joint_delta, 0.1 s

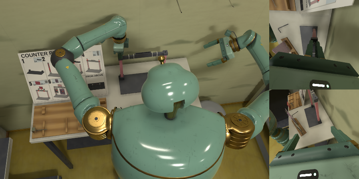R joints 77 50 -70 70 -78 94 70, 543 -237 230, -4 82 -57, 100 5 0, 110. L joints 103 40 -96 91 129 -108 -5, 519 214 231, 0 0 -100, 100 -1 0, 10. Torso joints 357. Base. Camera -277 90 1232, 51 3 -86, 6 -100 0

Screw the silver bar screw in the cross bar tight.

L500500500501500501501490 B500500500
